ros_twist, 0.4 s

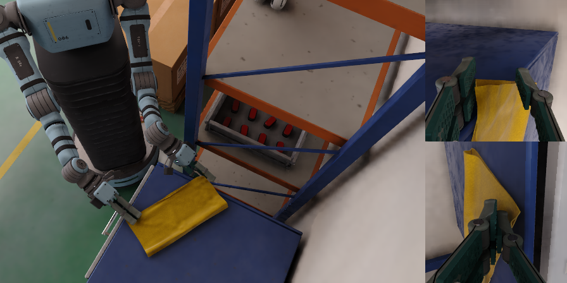R 709 21 1128, 72 55 -43, -34 -26 -90, 0. L 649 287 1113, 63 55 -55, 42 36 84, 44. Camera 1025 68 2367, -36 21 -91, 33 94 8

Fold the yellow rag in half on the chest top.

right_twist: {linear: {x: 0.000, y: 0.000, z: 0.000}, angular: {x: 0.00, y: 0.00, z: 0.00}}
right_gripper: {position: 0.000}
left_twist: {linear: {x: -0.005, y: -0.005, z: 0.038}, angular: {x: 0.01, y: -0.02, z: -0.03}}
left_gripper: {position: 0.036}
